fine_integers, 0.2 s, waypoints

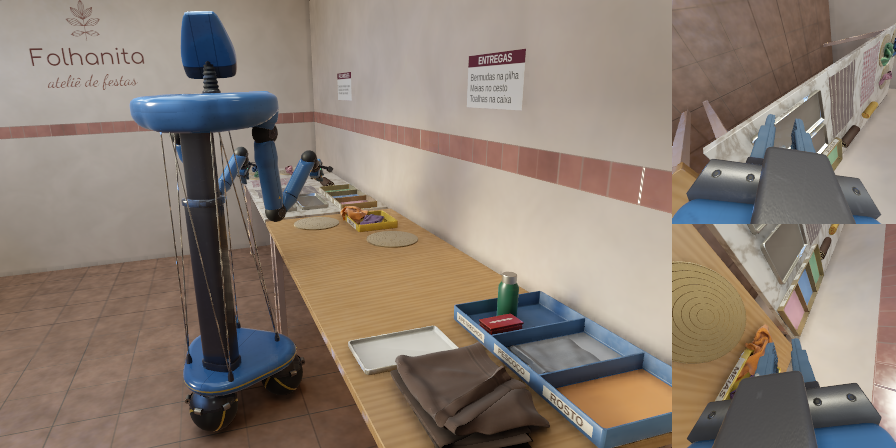R 502 -308 266, 82 7 -57, 57 3 82, 23. L 616 208 215, 57 27 -77, 81 -2 59, 26. Base. Camera -1830 -1195 720, 91 32 -28, 32 -95 -4
50152,-30788,26592,15962,17107,9028,2262,61637,20775,21487,18684,20116,9081,2578,0,0,0

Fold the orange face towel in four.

52370,-32680,24592,17297,16670,7864,2724,59578,22193,22487,20840,17167,10362,2978,37,51,8
